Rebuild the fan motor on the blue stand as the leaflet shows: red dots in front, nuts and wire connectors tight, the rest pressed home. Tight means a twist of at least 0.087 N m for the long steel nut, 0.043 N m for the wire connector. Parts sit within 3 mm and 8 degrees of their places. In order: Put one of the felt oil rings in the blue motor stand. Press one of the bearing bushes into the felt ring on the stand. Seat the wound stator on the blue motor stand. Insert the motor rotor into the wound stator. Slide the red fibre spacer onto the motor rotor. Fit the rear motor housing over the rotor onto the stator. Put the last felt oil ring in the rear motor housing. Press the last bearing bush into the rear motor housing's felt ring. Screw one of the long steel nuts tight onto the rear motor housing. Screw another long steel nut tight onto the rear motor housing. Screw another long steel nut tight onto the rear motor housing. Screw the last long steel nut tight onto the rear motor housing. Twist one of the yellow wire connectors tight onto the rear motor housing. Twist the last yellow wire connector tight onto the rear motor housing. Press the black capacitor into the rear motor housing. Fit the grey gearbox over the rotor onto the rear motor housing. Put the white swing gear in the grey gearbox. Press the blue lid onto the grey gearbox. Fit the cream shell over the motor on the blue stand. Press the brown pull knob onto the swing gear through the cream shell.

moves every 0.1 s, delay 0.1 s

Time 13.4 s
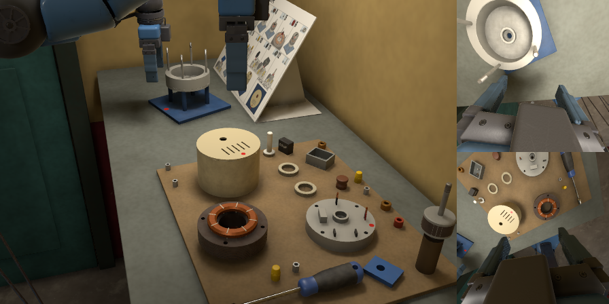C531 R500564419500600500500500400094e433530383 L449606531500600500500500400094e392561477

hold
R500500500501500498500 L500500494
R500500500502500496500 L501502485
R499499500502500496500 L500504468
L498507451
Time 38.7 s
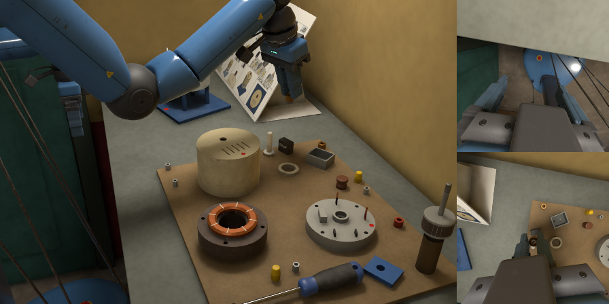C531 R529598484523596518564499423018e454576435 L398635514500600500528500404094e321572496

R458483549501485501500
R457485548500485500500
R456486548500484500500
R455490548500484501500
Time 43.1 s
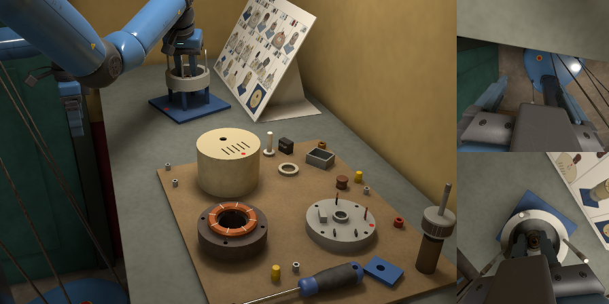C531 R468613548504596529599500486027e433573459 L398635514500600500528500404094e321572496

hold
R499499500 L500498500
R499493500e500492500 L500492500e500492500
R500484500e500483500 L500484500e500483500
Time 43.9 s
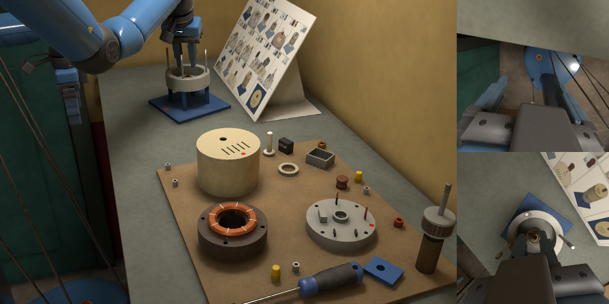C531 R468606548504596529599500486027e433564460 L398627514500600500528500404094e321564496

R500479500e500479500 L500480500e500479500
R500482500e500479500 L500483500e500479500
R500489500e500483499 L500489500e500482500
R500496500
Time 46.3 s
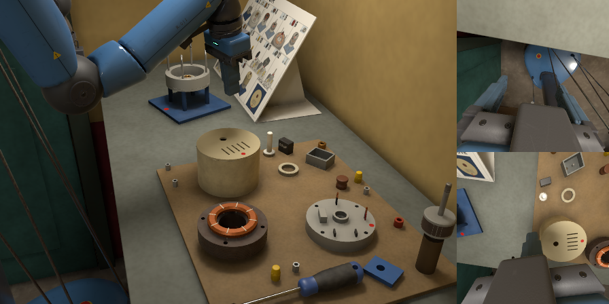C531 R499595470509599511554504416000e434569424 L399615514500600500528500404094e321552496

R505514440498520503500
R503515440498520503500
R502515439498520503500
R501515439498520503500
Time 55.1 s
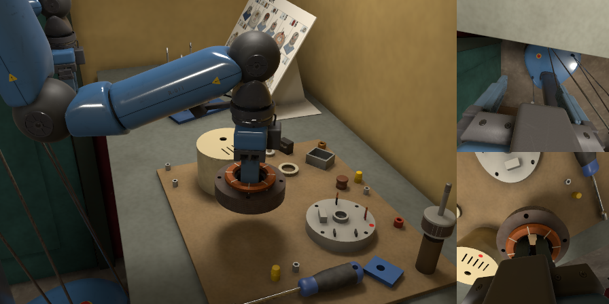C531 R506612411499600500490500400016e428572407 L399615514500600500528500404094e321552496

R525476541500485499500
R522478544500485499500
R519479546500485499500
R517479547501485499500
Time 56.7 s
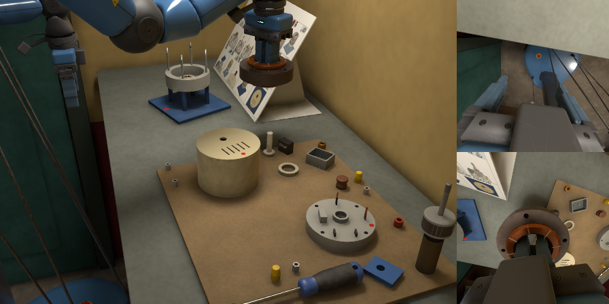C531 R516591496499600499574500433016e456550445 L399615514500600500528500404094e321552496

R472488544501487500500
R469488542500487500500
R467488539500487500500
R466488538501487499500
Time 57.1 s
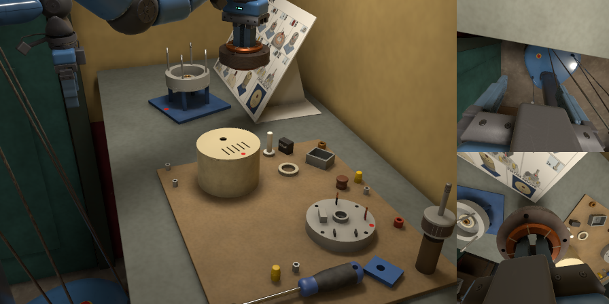C531 R504589516499600499586500450016e453545456 L399615514500600500528500404094e321552496

R464488536501488500500
R463488535500488500500
R462489534500488500500
R460491532501489500500
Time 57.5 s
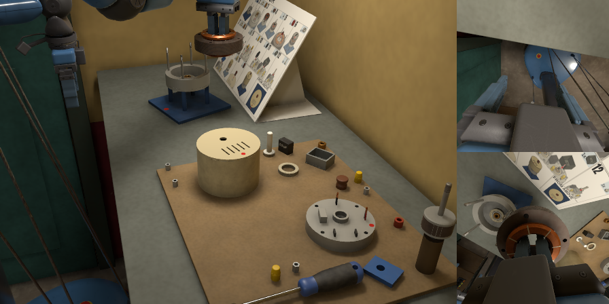C531 R488587532500600499595500467016e447541465 L399615514500600500528500404094e321552496

R461493529501489500500
R464494525500490500500
R474496517500493500500
R483498509501495500500
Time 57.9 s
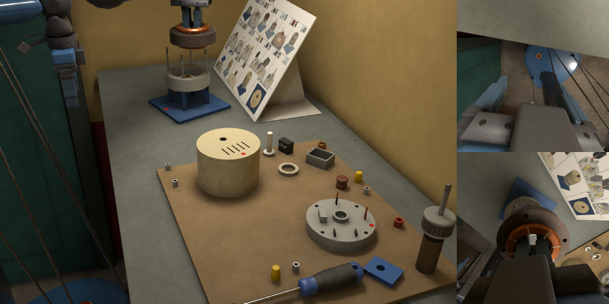C531 R472587545500600499598500483016e439538472 L399615514500600500528500404094e321552496

R492497502
hold
hold
R500493499
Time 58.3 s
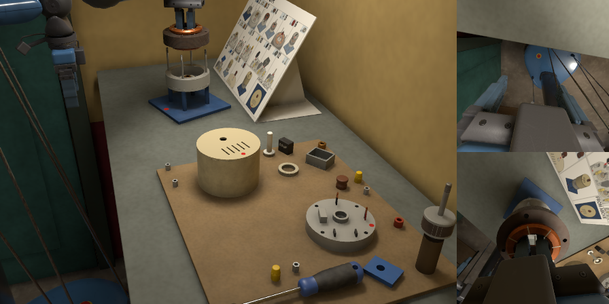C531 R469588546499600500599500486016e437538473 L399615514500600500528500404094e321552496

hold
hold
hold
hold
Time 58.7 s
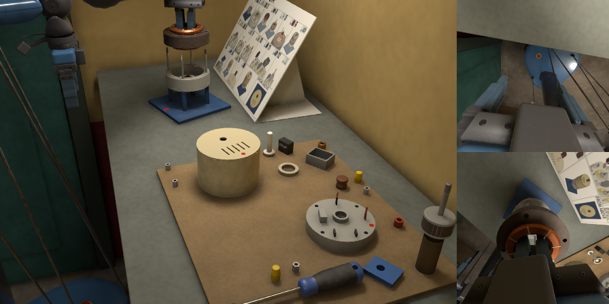C531 R469588546499600500599501486016e437538473 L399615514500600500528500404094e321552496

hold
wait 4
R499496499
R498498499
R497499499
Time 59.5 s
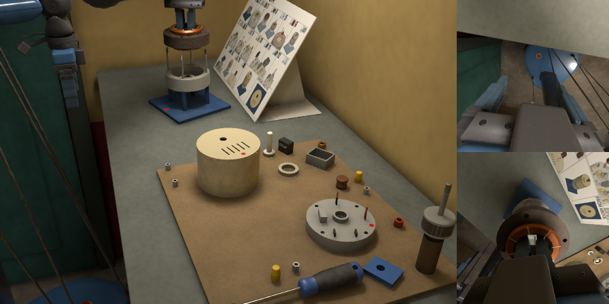C531 R469588546499600500599501486016e437538473 L399615514500600500528500404094e321552496

R497499500
R498499500500500499500
R498499500
R498499499
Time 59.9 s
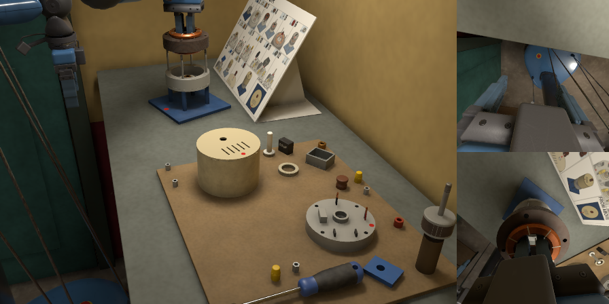C531 R468591546500600500599500486016e437538473 L399615514500600500528500404094e321552496

R499499499
R500499499
R500499499
R499501499
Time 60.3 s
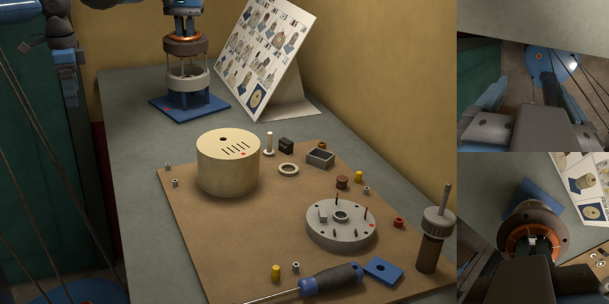C531 R468593546500600500599500485016e437538473 L399615514500600500528500404094e321552496

R499503499
R500500500
R500499500
R499498499
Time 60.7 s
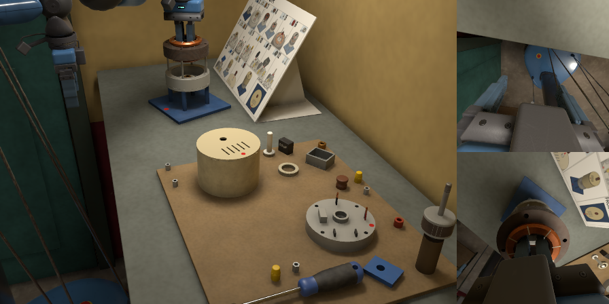C531 R468596546500600499599500485016e436539472 L399615514500600500528500404094e321552496

R500498499
R500499499
R500499499
R499499500
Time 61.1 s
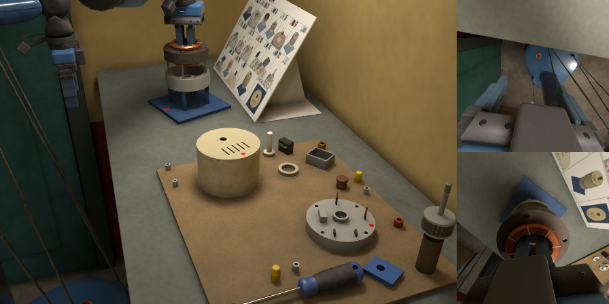C531 R468598546500600500599500485016e437539472 L399615514500600500528500404094e321552496

R499500499
R499499499
R499499499
R499499499
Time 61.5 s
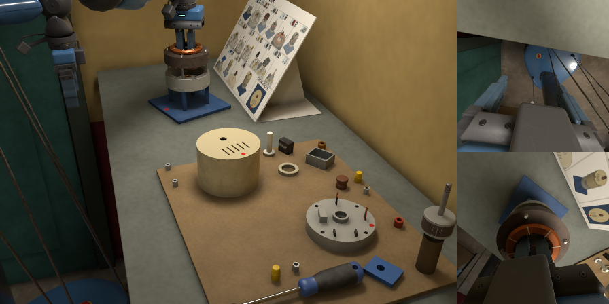C531 R468601546500600500599500485016e437539472 L399615514500600500528500404094e321552496

R499499499
R500499499
R500499499
R499499499
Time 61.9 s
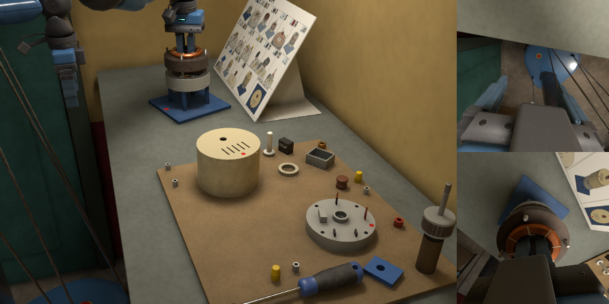C531 R468604546500600500599500485016e437539472 L399615514500600500528500404094e321552496

R499499499
R499499499
R499499499
R499499498
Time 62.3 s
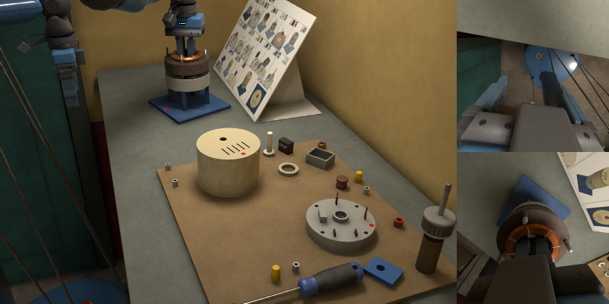C531 R468606546500600500599500485016e437539472 L399615514500600500528500404094e321552496

R499499499
R499499499
R499499499
R499499499
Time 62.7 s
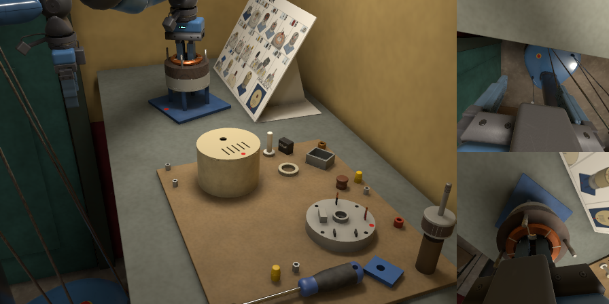C531 R468608546500600500599500485016e437538473 L399615514500600500528500404094e321552496

R499500499
R499502498
R499503498
hold
hold
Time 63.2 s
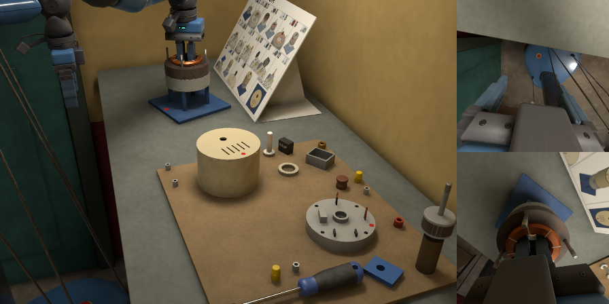C531 R468608546500600500599500485016e437537473 L398615514500600500528500404094e321552496

hold
R499503499500499500492
hold
hold
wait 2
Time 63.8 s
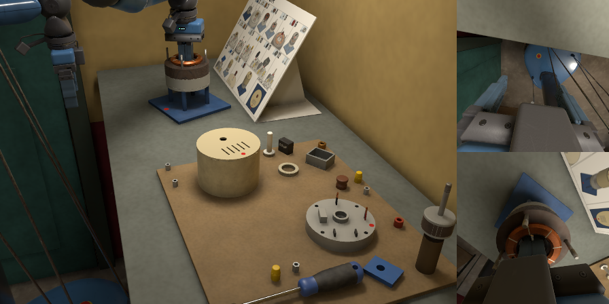C531 R468609546500600500599500486005e437537473 L398615514500600500528500404094e321552496

hold
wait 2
R500490500
R501480500
R502469499500501500500
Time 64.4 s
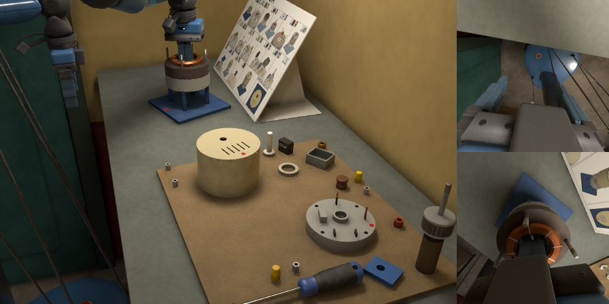C531 R468609546500600500599500486005e437538473 L398615514500600500528500404094e321552496

R505462496500502500519
R518464487501505500500
R532471475501510499500
R541480466501513499500
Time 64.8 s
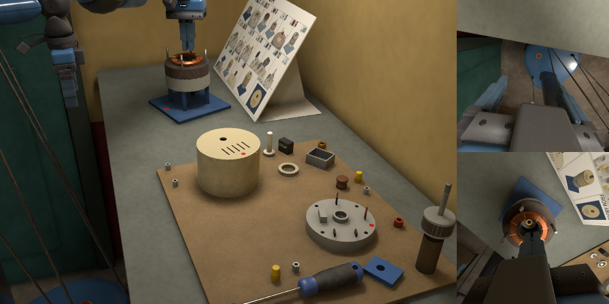C531 R472593543501600501598500482005e438540470 L398615514500600500528500404094e321552496

R545487461502514499500
R546491458502515499500
R545492457502515498500
R544494456502515498500
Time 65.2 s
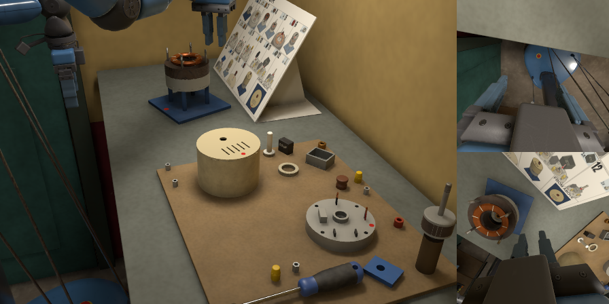C531 R491586527503600504592499462024e446546461 L399615514500600500528500404094e321552496

R544495454502515498500
R544495453502514498500
R543494452501514498500
R541496451501515498500
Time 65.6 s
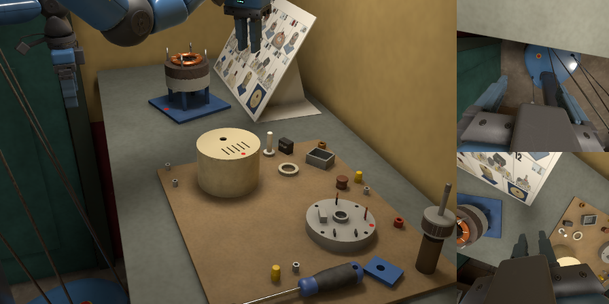C531 R511583507507600507581498442024e453549450 L398615514500600500528500404094e321552496

R539497451502515498500
R538498450502514498500
R536498450501514497500
R534499449501514497500
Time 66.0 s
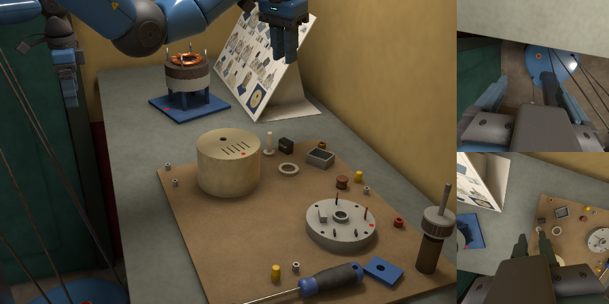C531 R529582485511599508566499425024e460551440 L399615514500600500528500404094e321552496

R532499448501514498500
R531498446501515498500
R531498445501515497500
R531498445501514497500
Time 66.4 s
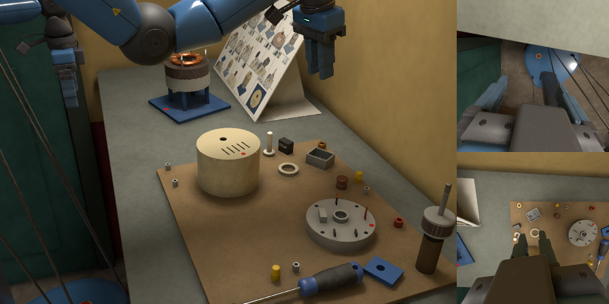C531 R544581462516599507548498412024e465550429 L398615514500600500528500404094e321552496

R530498444501514497500
R527500442501514497500
R525502441501514497500
R523502441500514497500
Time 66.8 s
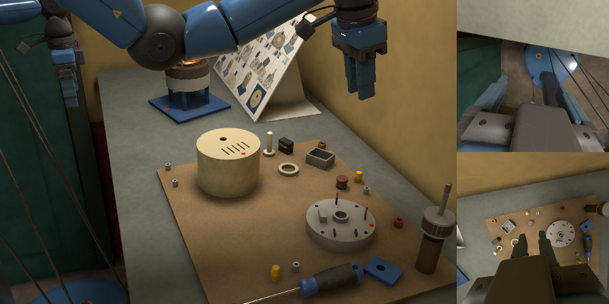C531 R557581437521598505528499404024e471548419 L399615514500600500528500404094e321552496

R522501441500514497500
R521503441501514497500
R521504440501515497500
R518505442500514497500
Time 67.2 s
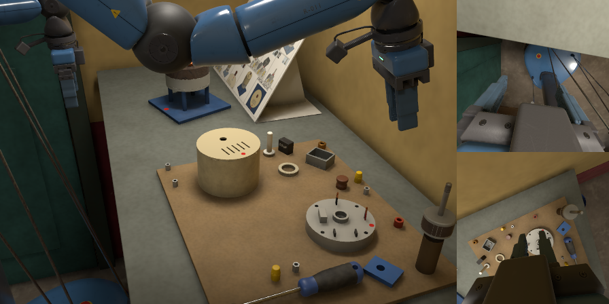C531 R568582411525597501506499400024e475545408 L399615514500600500528500404094e321552496

R516506447500512497500
R511507462500509498500
R506506478499506498500
R502504491
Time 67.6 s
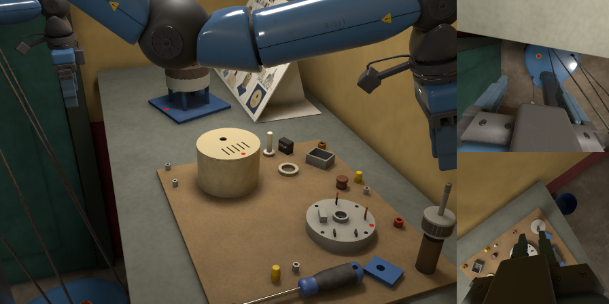C531 R575585388528596497488500401024e479540398 L399615514500600500528500404094e321552496

hold
R500499500500500500500
hold
hold
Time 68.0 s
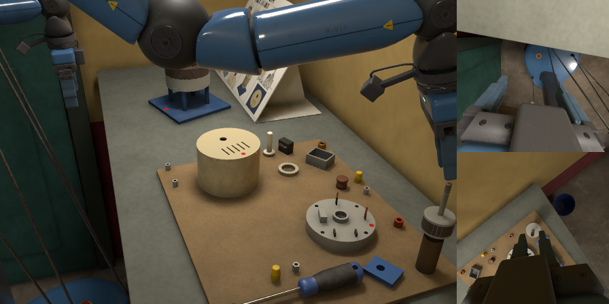C531 R576586386529596496485500401024e479540398 L398615514500600500528500404094e321552496

R504507500
R507515501
R505518501
R501518501
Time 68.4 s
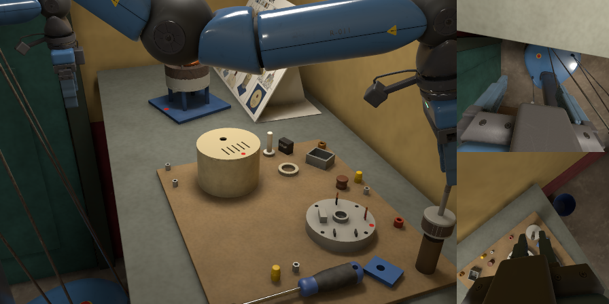C531 R577590386529596496485500401024e481538398 L398615514500600500528500404094e321552496

R500516501
R499514501
R499512501
R500510501500500500476
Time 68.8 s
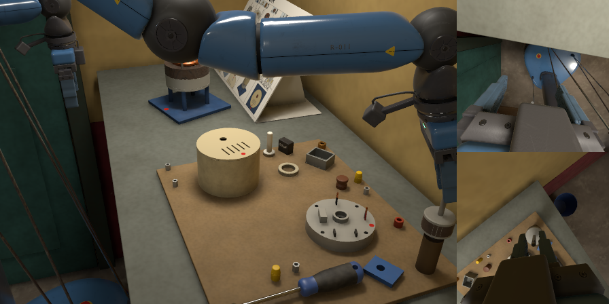C531 R578597386529596496485500401024e481538398 L399615514500600500528500404094e321552496

R500506501
R500502500
hold
hold
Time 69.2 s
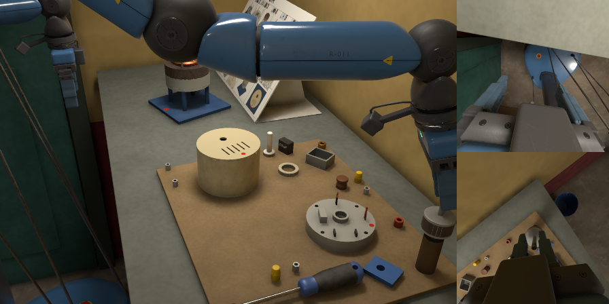C531 R578600386529596496485500401024e481537398 L399615514500600500528500404094e321552496

hold
hold
hold
hold
R500491500
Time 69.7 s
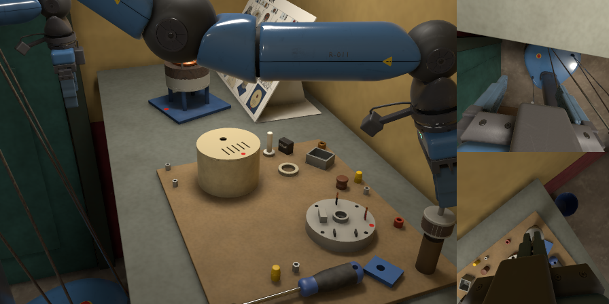C531 R577600386529596496485500401008e481538398 L399615514500600500528500404094e321552496

R501480500
R501466500
R499456501500499499500
R496456511500497499500
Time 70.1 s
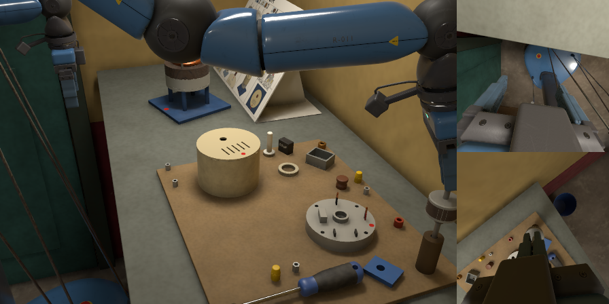C531 R578590386529596496486500401008e481537398 L399615514500600500528500404094e321552496

R493463525500494499500
R488472544501489500500
R484478556500485501500
R482482563500484501500
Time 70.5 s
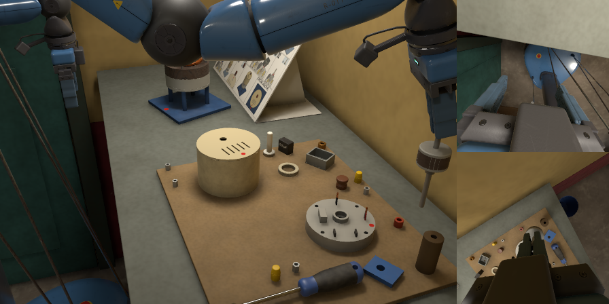C531 R573576399530596499498500400008e479540402 L399615514500600500528500404094e321552496

R481484562501484500500
R479485560501483500500
R477486558500483500500
R474487559500483500500
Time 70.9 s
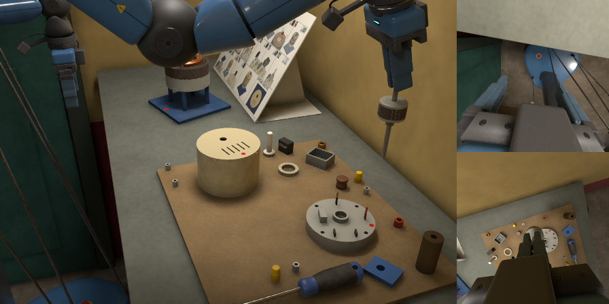C531 R565569426528596507523500403008e475544412 L399615514500600500528500404094e321552496

R471488561500483501500
R471489562500483501500
R470490561501483500500
R469491559501483500500
